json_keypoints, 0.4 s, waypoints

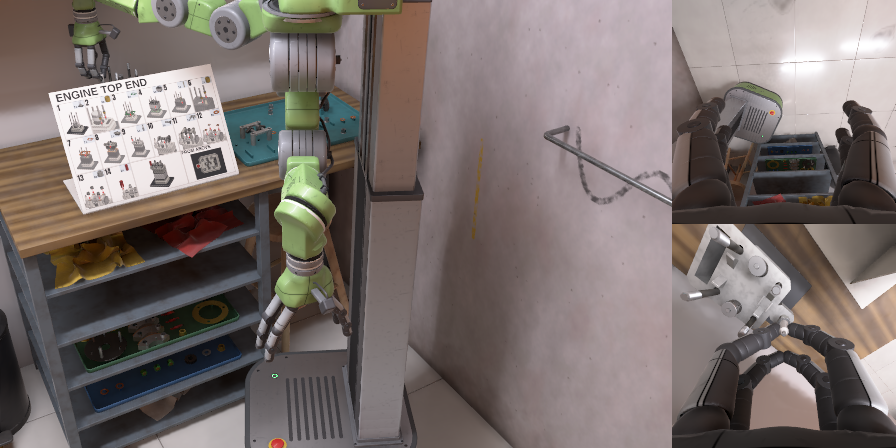R 605 -535 1015, 0 0 -100, 30 95 0, 4, tips 18 -10 147, 18 11 146, -18 4 145, -18 -6 145. L 96 468 924, 0 0 -100, 93 37 0, 126, tips 18 74 147, 18 -74 147, -18 -74 147, -18 74 147. Base. Camera 159 1439 1782, -10 -84 -54, -99 10 2
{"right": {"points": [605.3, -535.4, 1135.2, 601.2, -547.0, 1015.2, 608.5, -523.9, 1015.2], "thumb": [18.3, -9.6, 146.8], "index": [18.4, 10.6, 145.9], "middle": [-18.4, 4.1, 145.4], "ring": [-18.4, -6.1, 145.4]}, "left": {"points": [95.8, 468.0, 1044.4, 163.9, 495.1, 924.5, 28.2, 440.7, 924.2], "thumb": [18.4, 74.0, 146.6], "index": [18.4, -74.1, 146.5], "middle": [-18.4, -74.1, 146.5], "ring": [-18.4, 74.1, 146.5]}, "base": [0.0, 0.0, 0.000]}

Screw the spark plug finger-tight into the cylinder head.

{"right": {"points": [599.7, -542.9, 1135.2, 593.0, -550.0, 1015.2, 607.1, -535.9, 1015.2], "thumb": [18.0, 7.6, 138.4], "index": [18.4, -11.4, 135.0], "middle": [-18.4, -15.3, 133.9], "ring": [-18.4, 14.0, 134.3]}, "left": {"points": [95.6, 468.4, 1044.3, 163.7, 495.4, 924.4, 28.1, 441.1, 924.2]}, "base": [-0.5, -0.2, 0.000]}
